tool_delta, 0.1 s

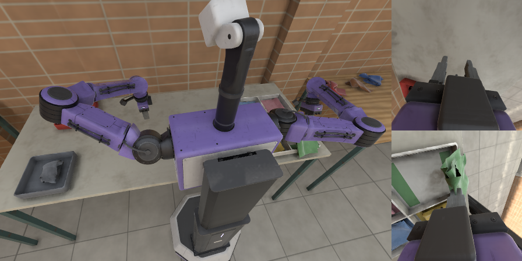R 635 713 667, 8 90 -43, 18 -43 -88, 3. L -253 702 716, -3 99 14, 28 14 -95, 44. Base. Camera 1667, 2 76 65, 100 -3 0

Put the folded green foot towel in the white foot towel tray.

R499473508499501500497 L500500500 B500500500
